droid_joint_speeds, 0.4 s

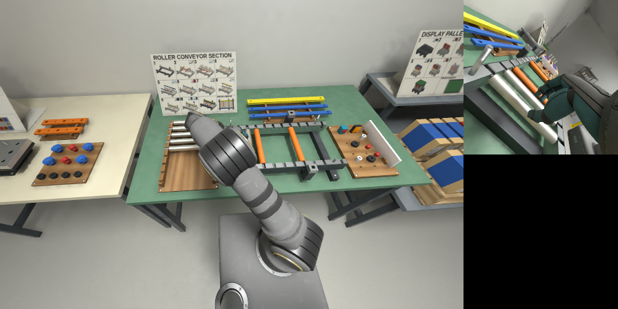R joints -54 41 -28 90 -31 81 127, 462 91 905, 2 -31 -95, 5 -95 31, 28, tips 13 20 104, 20 60 106, 6 60 105. Torso joints 505. Base. Camera 11 154 1466, 57 -4 -82, -7 -100 0

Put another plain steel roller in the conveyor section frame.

[-0.30, -0.20, 0.10, 0.25, -0.46, -0.49, -0.19, 0.66, 0.000, 0.000, 0.000, 0.000, 0.000, 0.000, 0.000, 0.000, 0.000, 0.000, 0.000, 0.000, 0.000]
